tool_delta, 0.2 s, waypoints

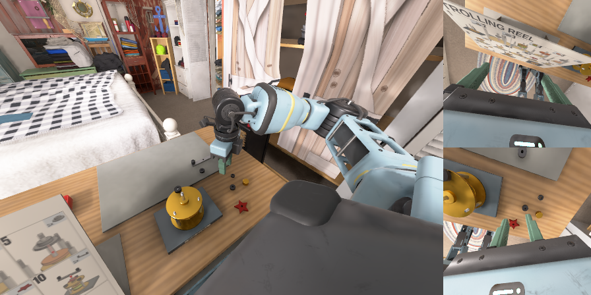R 13 355 341, -1 100 1, 43 -1 91, 35. L -425 162 -33, 0 100 0, 75 0 67, 110. Base. Head -42 39. Camera 500, 0 63 78, 100 0 0

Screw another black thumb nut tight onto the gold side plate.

R487514530500499450500 L500500500 B500500500
